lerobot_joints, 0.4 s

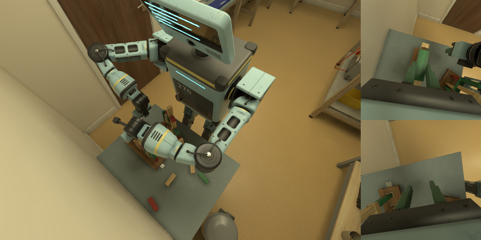R joints 111 42 -127 133 -105 77 2, 294 -235 112, 0 -25 -97, -100 -2 0, 44. L joints 98 8 -88 88 -89 64 -8, 440 -125 240, 3 -47 -88, -100 -6 0, 24. Torso joints 506. Base. Camera 534 324 1009, -36 -34 -87, -65 76 -3
{"right_j1.pos": 110.9, "right_j2.pos": 41.6, "right_j3.pos": -126.9, "right_j4.pos": 133.2, "right_j5.pos": -104.9, "right_j6.pos": 77.4, "right_j7.pos": 1.5, "right_grip.pos": 40, "left_j1.pos": 97.6, "left_j2.pos": 8.3, "left_j3.pos": -87.5, "left_j4.pos": 87.7, "left_j5.pos": -88.9, "left_j6.pos": 63.8, "left_j7.pos": -8.0, "left_grip.pos": 22, "t1.pos": 506.2, "forward.pos": 0.0, "left.pos": 0.0, "turn_left.pos": 0.0}

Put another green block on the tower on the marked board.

{"right_j1.pos": 110.9, "right_j2.pos": 41.6, "right_j3.pos": -126.9, "right_j4.pos": 133.3, "right_j5.pos": -104.9, "right_j6.pos": 77.4, "right_j7.pos": 1.6, "right_grip.pos": 40, "left_j1.pos": 94.5, "left_j2.pos": 7.9, "left_j3.pos": -89.2, "left_j4.pos": 87.1, "left_j5.pos": -90.6, "left_j6.pos": 61.7, "left_j7.pos": -10.8, "left_grip.pos": 14, "t1.pos": 506.2, "forward.pos": 0.0, "left.pos": -0.1, "turn_left.pos": 0.0}
